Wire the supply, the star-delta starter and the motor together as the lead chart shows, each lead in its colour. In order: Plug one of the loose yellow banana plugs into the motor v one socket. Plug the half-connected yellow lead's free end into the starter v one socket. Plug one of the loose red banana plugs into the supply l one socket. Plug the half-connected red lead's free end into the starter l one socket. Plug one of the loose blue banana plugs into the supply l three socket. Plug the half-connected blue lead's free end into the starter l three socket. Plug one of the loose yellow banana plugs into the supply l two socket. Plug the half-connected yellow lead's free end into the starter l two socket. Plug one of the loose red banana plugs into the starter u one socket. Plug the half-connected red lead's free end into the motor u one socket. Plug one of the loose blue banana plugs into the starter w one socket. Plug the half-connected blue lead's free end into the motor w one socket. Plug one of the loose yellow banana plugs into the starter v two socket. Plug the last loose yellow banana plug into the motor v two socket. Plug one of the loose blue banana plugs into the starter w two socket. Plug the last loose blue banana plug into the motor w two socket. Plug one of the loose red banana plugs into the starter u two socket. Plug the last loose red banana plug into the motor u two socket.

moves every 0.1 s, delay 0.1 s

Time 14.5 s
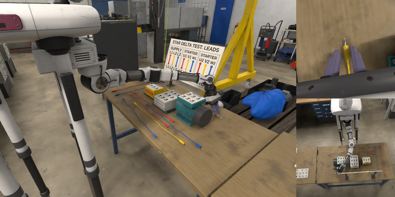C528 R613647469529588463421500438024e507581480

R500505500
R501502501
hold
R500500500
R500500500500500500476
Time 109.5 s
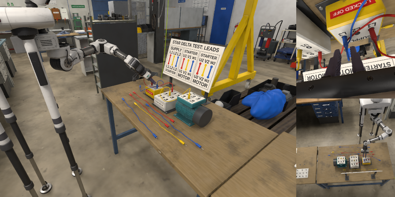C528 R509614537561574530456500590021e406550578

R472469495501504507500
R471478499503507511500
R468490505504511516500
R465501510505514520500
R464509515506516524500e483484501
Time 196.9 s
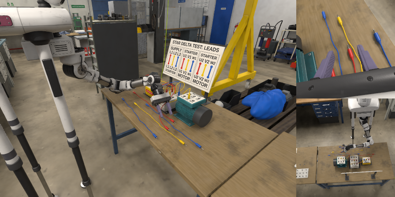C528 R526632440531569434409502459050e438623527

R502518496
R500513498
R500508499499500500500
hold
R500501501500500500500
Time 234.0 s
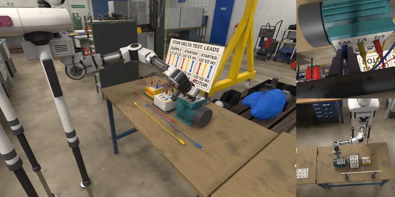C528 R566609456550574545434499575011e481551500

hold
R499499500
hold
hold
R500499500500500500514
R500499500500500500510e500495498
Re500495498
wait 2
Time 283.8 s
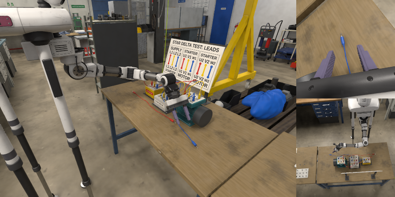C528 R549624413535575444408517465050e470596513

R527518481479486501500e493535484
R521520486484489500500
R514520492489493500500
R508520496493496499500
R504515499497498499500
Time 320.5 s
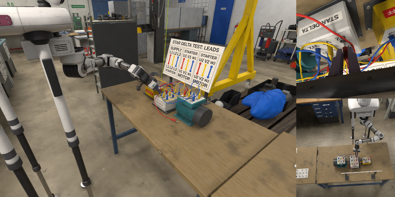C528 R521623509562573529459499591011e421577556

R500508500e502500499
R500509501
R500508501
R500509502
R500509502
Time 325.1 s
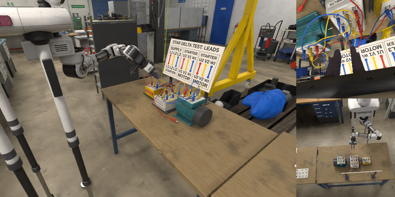C528 R514589489561574530458498591021e436558551

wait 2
B500497500
B499494500
B498490500
B498487500
B498483500
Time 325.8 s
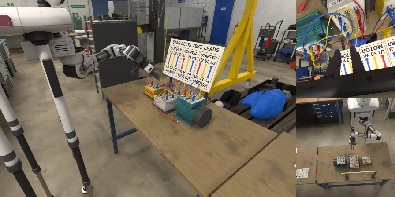C528 R515589487561573530458498591021e438558548

B497480500
B496477500
B496474500
B496471500
B495468500
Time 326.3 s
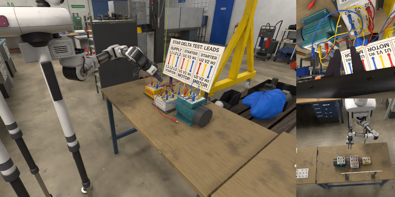C528 R520588477561573530458498591021e443558537

B494466501
B494463501
B494461500
B494459500
B493457500
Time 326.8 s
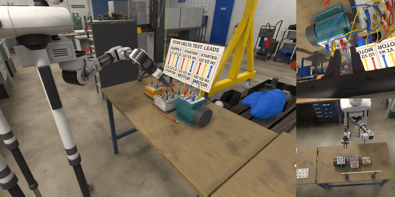C528 R528589460561573530458498591021e451558520

B493455500
B493454500
B493453500
B493452501
B493452500
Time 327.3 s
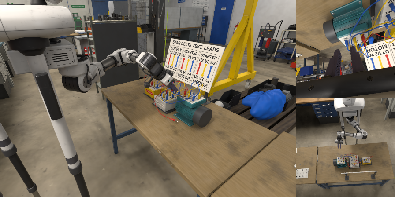C528 R538589439561574530458498591021e461558498

B492452500
B492451500
B492451501
B493452501
B493453500
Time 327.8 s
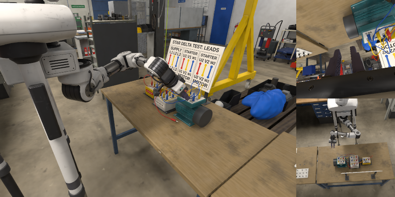C528 R548589417561573530458498591021e471558476

B493454500
B493455500
B493456500
B494458500
B494460500
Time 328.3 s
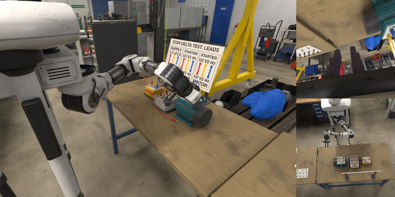C528 R558589396561573530458498591021e481558455

B494462500
B494464500
B495467501
B495470501
R500500501 B496472500
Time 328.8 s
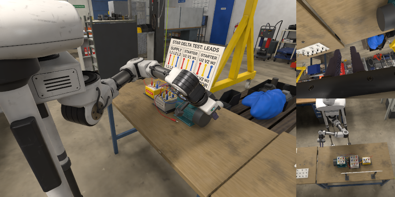C528 R566589379561573530458498591021e488558439

B496475500
B497478500
B497482500
B498486500
B498489500
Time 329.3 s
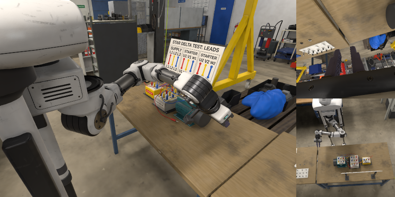C528 R571589369561573530458498591021e493558429

B499492500
hold
hold
hold
R499501504498498500529
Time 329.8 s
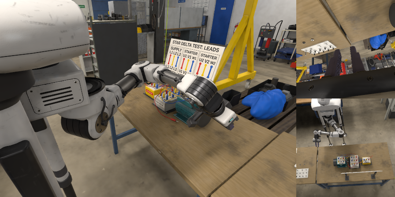C528 R572589367561573530458498591021e493558428

R499502507496496499500
R497504513492493499500
R494506518488491498500
R490507524483487497500
R488509528480483496500e464531512
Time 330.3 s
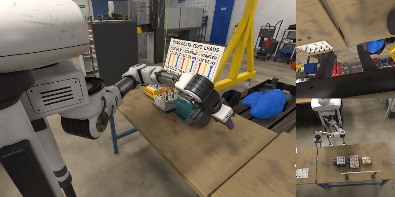C528 R570590372559576526448511585050e485566432

R486511531478481497500e459534511
R485512533477481497500e457537507
R482512533477480496500e455540503
R480512532477480496500e454541499
R480512531477480496500e455539495
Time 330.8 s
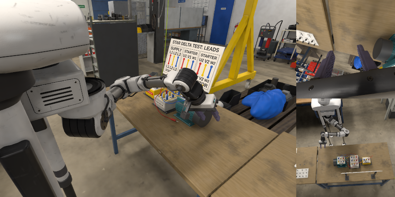C528 R562596388557581515426543553050e463585434

R480512530477481496500
R481513531477481496500
R482513532476480496500
R482513533476480497500
R482513532477480497500e469532480
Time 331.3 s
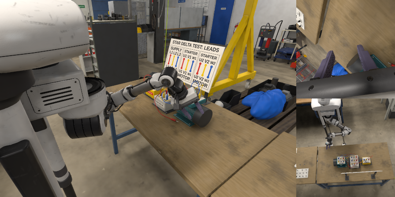C528 R553602404560580501420560503050e444606427

R483512532477481497500e473528479
R484511531477481496500e478527478
R485511532477480496500e482527478
R486513533477480496500e486525478
R488512534476480496500e490521480
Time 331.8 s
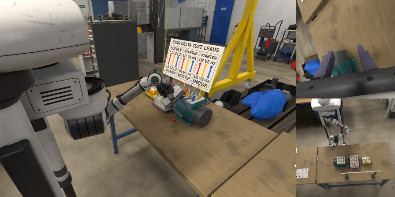C528 R544608420566574491432556453050e432620416

R489511536476480496500
R491510538477480497500
R493509538477481497500
R495509540477481496500
R498510541478481496500e503505496
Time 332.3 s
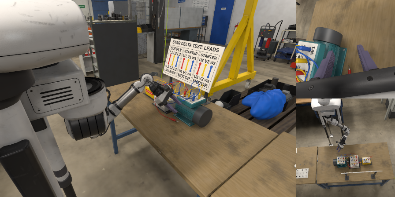C528 R540614439575565486457531415050e432627410

R500513539480482497500e503503498
R501516534483485497500
R501522527487488498500
R502526520491491499500
R501530512495495499500
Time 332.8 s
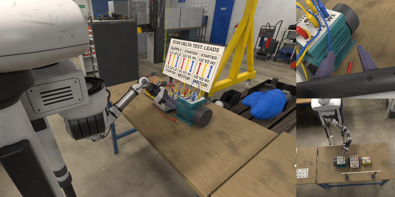C528 R540622456581557488483503402050e434630408

R501531506498498499500
R500529502499499500500e501510490
R501524501e500506493
R500517501
R499511501
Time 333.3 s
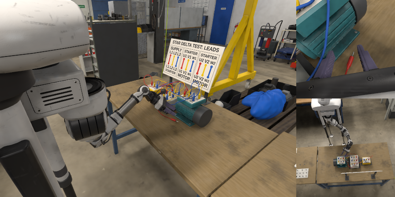C528 R541636459582556488486500401050e435634403

hold
hold
R500500500
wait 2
R501502500500500500482
R501505500
R500509499
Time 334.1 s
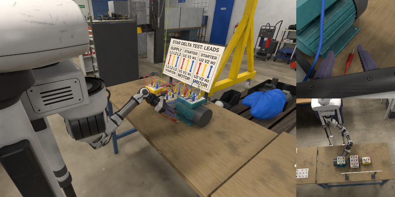C528 R540638459582556489486500401050e435635402

R500512499500499500500
R500514499
R501515499
R500514500
R500512500
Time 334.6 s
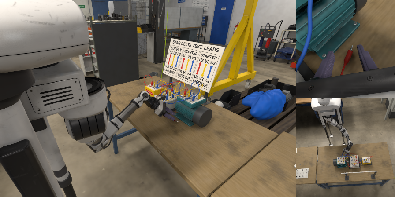C528 R541645458582556489487500401041e436638399

R499509500
R499506500
hold
R500500500
R500500500500500500468
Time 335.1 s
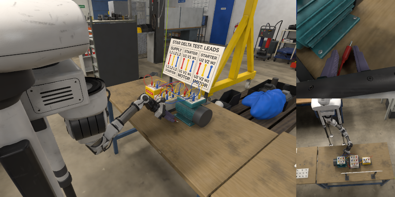C528 R540648459582556489487500401032e437639398

hold
R500500500
hold
hold
hold
hold
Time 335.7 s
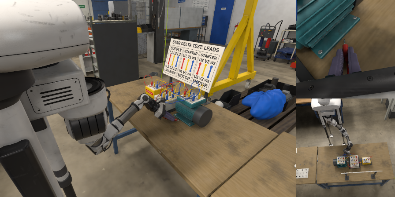C528 R540648459582556489487500401011e437639398

hold
R500498500
R500496500
R500490500
R501484500e496495506
R501475500e495491510
R500468500e495489513
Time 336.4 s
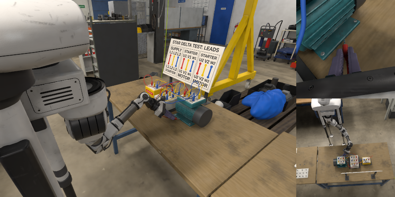C528 R540643458582556489487500401011e436636400

R499461500501501500500e495487515
R498457498502502500500e495485517
R496454495505505500500e494481518
R494453492508508501500e493478519
R493451488513513502500e493474522
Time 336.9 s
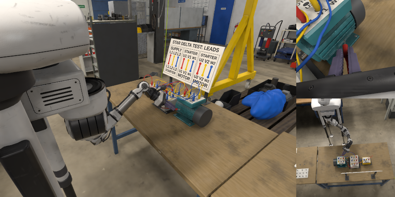C528 R539622457581557488483505402011e433628409

R492449486516516503500e493470525
R493450487519519503500e495465527
R494453492521521503500e498461528
R498457498522522504500
R501461504522522504500
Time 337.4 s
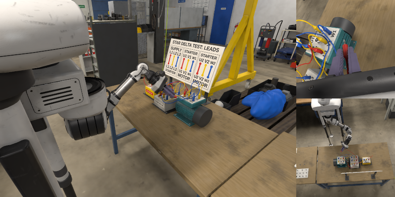C528 R536598452574566484453532418011e431610422

R504465508522522504500
R506470511523522503500
R508475513523522503500
R510479514523521504500
R512481515523521504500e516463513
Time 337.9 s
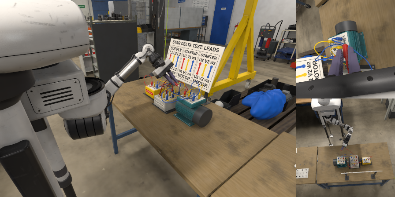C528 R538582457563576485426553459011e439591432

R513484515523521504500
R513487515522522504500
R514491514522522504500
R516494514523522503500
R516496512523521503500
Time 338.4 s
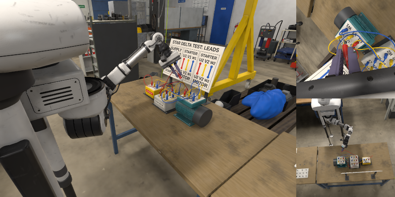C528 R545575464554584494417554512011e448577436

R516498510523521503500e512484503
R516500508523521504500e510486502
R516503506523522504500e507490501
R516504503523522503500
R516507500523522503500
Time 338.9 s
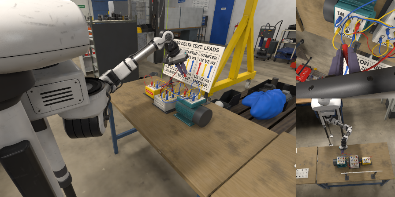C528 R554575468549587509428534560011e452571437

R516509498522521503500
R519512498519518503500
R521514500515515503500
R523518503511511502500
R521521506508507501500e509505499
